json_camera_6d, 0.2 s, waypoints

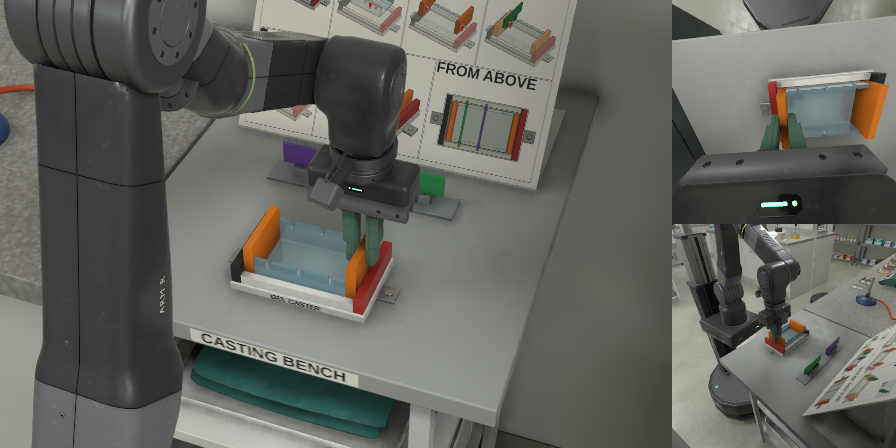R 30 30 1122, 1 76 65, -93 -23 28, 11. Camera 815, -1 -76 -65
{"arm": {"position": [0.030, 0.030, 1.122], "rotation": [-0.360, 0.613, -0.704, -0.933, -0.227, 0.279], "gripper": 0.011}}

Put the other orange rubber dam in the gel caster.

{"arm": {"position": [0.031, 0.032, 1.125], "rotation": [-0.361, 0.612, -0.704, -0.933, -0.227, 0.280], "gripper": 0.008}}
